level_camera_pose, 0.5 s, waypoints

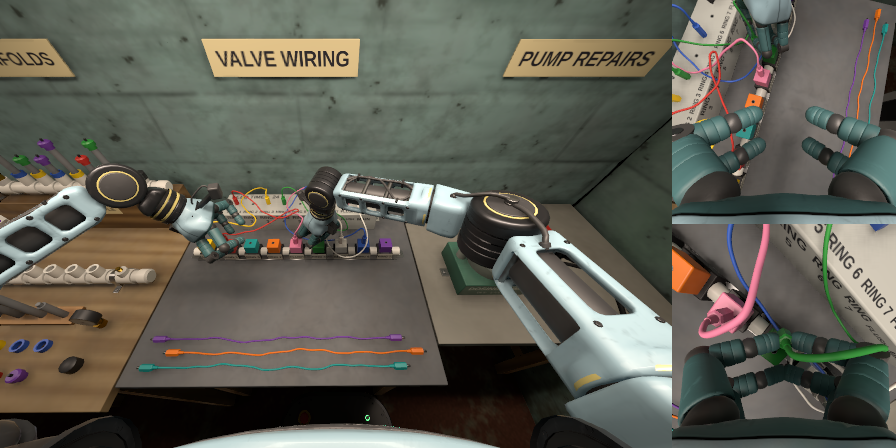R -49 515 405, -12 97 20, 73 -5 68, 5, tips 19 -9 106, 19 12 108, -19 4 106, -19 -4 106. L -213 400 309, 57 81 15, 26 0 -97, 37, tips 19 27 111, 19 -27 111, -19 -26 111, -19 27 111. Base. Head 0 49. Camera 591, 0 75 66, 100 0 0
R488629351488597520573495568005t500500500i500500500m500500500r500500500 L447600327557581515526500403037t500500500i500500500m500500500r500500500 B500500500 E500500

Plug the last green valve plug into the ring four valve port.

R489627344492597522585495552000t500516486i500477476m500480477r500519477 Li500499500m500500499
